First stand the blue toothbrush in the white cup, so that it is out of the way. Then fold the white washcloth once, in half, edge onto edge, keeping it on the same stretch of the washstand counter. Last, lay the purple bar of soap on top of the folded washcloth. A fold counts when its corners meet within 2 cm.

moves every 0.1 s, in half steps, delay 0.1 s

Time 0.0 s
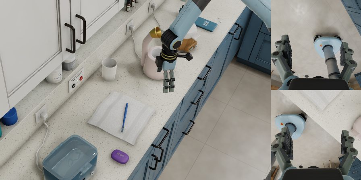C545 R555798560500600500472500596104e597676580 L555815380501600500472500596104e630762402

hold
R502498501
R499496504500498500500
R499492512499496502500
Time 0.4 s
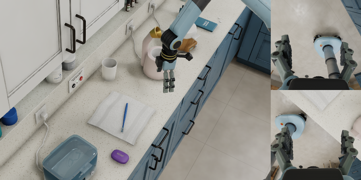C545 R555797560500600500472500596104e598676581 L555815380501600500472500596104e630762402

R497488520500492503500 L502498501
R496486528500490503500
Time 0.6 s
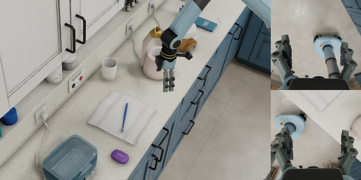C545 R554797562499600500470500595104e599677584 L554815380501600500472500596104e630762402

R494482534501488506500
R492480540501486506500
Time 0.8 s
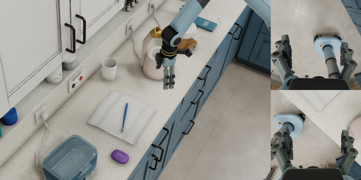C545 R554795565498600500466500594104e603677588 L555815380501600500472500596104e630762402

R493480545501482506500
R494482551502480507500
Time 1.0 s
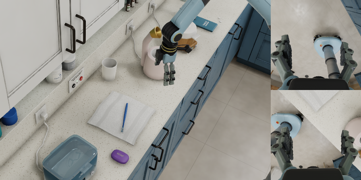C545 R553793569496600499461499592104e607679594 L555815380501600500472500596104e630762402

R494484554504478508500
R496486555503476510500
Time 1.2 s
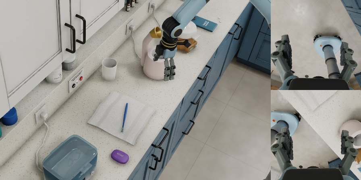C545 R552791574493600500454497589104e613683601 L555815380501600500472500596104e630762402

R497492553504476511500
R497498550505476509500
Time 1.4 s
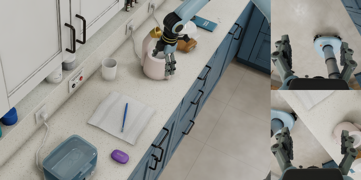C545 R552790580490599499446495584104e620690609 L555815380501600500472500596104e630762402

R495504546507474510500
R492510540507474510500
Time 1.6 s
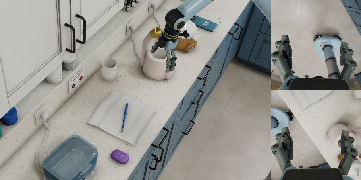C545 R551790585486599500439491579104e626698614 L555815380501600500472500596104e630762402

R492518530507474510500e545610527
R490524520510474510500e536614515
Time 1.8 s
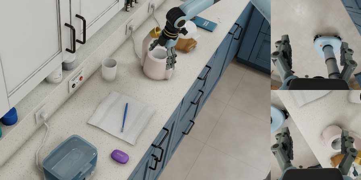C545 R550791589482598501432487572104e631710617 L555815380501600500472500596104e630762402

R485528506510474510500
R480528493508474509500
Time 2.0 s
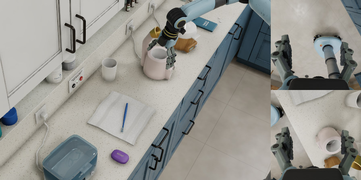C545 R549794591479598502426483565104e634722617 L555815380501600500472500596104e630762402

R476528479510476507500
R471528465510476507500
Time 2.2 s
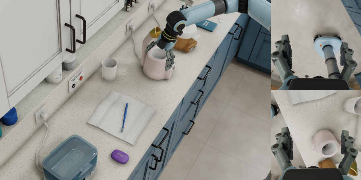C545 R547796590476597502420479557104e635736615 L555815380501600500472500596104e630762402

R468524450508476506500
R466518439508478506500
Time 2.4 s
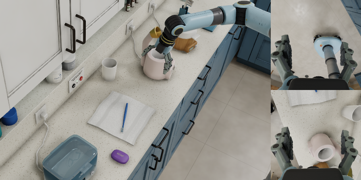C545 R544799586474596503416476549104e633748609 L555815380501600500472500596104e630762402

R466510429509480505500
R467502422508480503500
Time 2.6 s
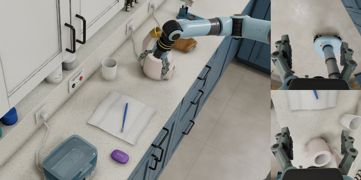C545 R540801580472596503413473541104e630759600 L555815380501600500472500596104e630762402

R466496416506480502500
R467490414504480501500
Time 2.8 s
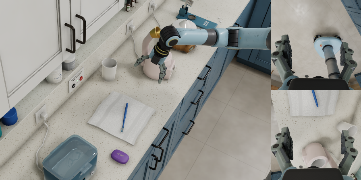C545 R536801571471596504410472534104e626767591 L555815380501600500472500596104e630762402

R472482415504482501500
R476478416504484501500
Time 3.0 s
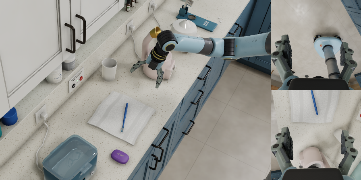C545 R533800562471596503408471527104e621772581 L555815380501600500472500596104e630762402

R481476423503484500500
R485474428502486501500
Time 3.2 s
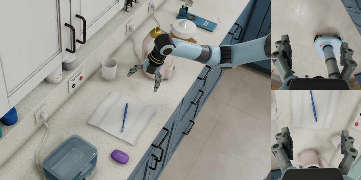C545 R531797554471596503407471521104e617775572 L555815380501600500472500596104e630762402

R487474437502488501500
R492476448503490500500
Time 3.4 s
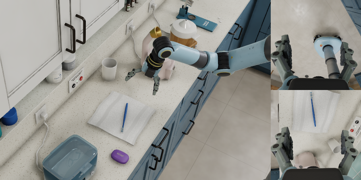C545 R529795547470596502406471516104e614776565 L555815380501600500472500596104e630762402

R494480458501492498500
R496484469500494500500
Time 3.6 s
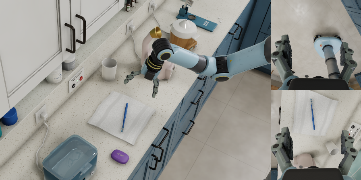C545 R528792541471596502405471513104e611776560 L555815380501600500472500596104e630762402

R499490482
hold
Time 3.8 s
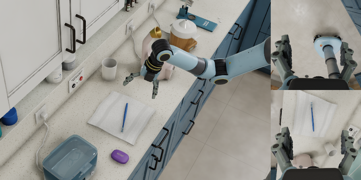C545 R527791539471596501405471511104e611776557 L555815380501600500472500596104e630762402

hold
R500500500
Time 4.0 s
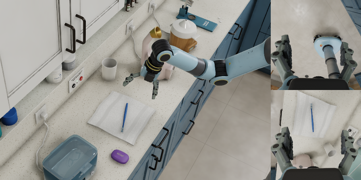C545 R528791538471596501405471511104e611776557 L555815380501600500472500596104e630762402

hold
hold
R502504501 L501504498
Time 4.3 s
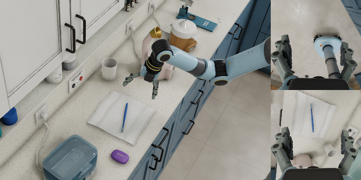C545 R527791538471596501405471511104e610776557 L555815380501600500472500596104e630762402

R502514501e500514500 L501512498e500516500
R502526501e497528500 L502526501e500530500
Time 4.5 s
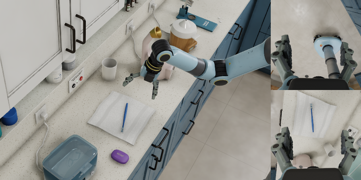C545 R527791538471596501405471511104e611777557 L555816380501600500472500596104e630763402

R500536500e498540499 L502538501e500542500
R500544500e500544500 L500546500e500544500
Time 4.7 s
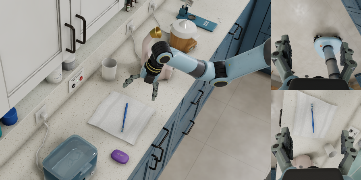C545 R528795538471596501405471511104e611781557 L555819380501600500472500596104e630767402

R501556498e504548501 L500554500e500546500
R503552500e503546500 L500550500e500544500
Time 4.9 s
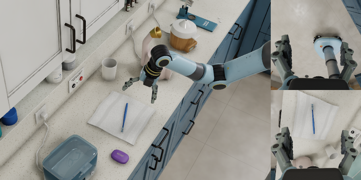C545 R527800538471596501405471511104e611786557 L555825380501600500472500596104e630772402

R500544500e500544500 L502544501e500544500
R500538500e499542502 L502540501e500544500
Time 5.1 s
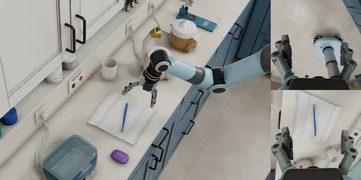C545 R528806538471596501405471511104e611791557 L555830380501600500472500596104e630777402

R500538500e497542500 L502540501e500544500
R502540501e499542502 L500540500e500544500
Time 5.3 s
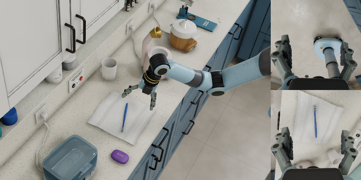C545 R527810538471596501405471511104e611795557 L555835380501600500472500596104e630781402

R502542501e499542502 L500542500e500544500
R502542501e499542502 L500540500e500544500
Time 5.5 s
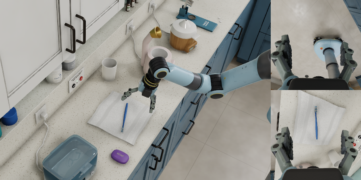C545 R527814538471596501405471511104e611800558 L555839380501600500472500596104e630786402

R500540500e497542500 L500540500e500544500
R500540500e497542500 L501540498e500546500
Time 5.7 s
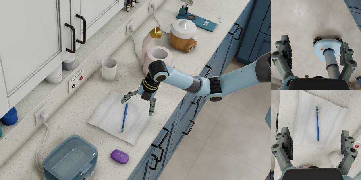C545 R528819538471596501405471511104e611804558 L555843380501600500472500596104e630791402

R501540498e497544500 L503542500e500546500
R503542500e499544502 L502542501e500546500
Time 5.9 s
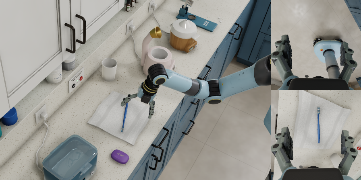C545 R527823538471596501405471511104e611809558 L555848380501600500472500596104e630796402

R502542501e499542502 L502542501e500546500
R502540501e499542502 L500540500e498544499
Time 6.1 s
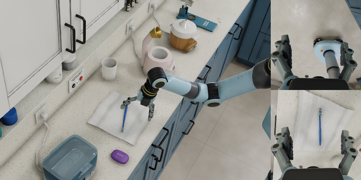C545 R528828538471596501405471511104e611813558 L555852380501600500472500596104e630800402

R500538500e497542500 L500538500e498544499
R500534500e494542501 L500534500e498546499
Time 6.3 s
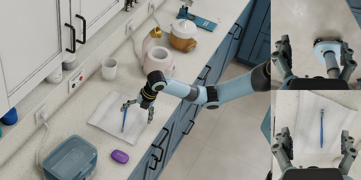C545 R528832538471596501405471511104e611818558 L555857380501600500472500596104e630805402

R500528500e492538501 L500528500e498546499
R500516500e494524501 L500516500e498530499
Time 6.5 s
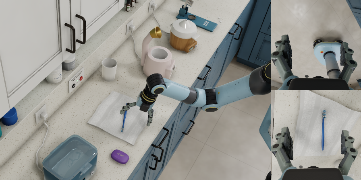C545 R527836538471596501405471511104e610822558 L555860380501600500472500596104e630810402

hold
hold
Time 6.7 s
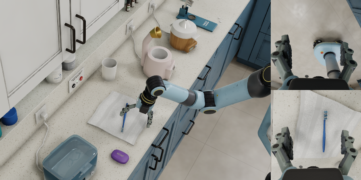C545 R527837538471596501405471511104e610823558 L554861380501600500472500596104e630811402

R503500500
hold
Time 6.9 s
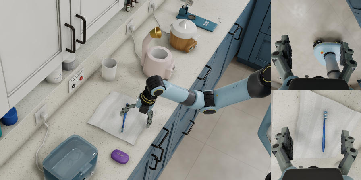C545 R527837538471596501405471511104e610823558 L555861380500600500472500596104e630811402

hold
R485508506500500490477
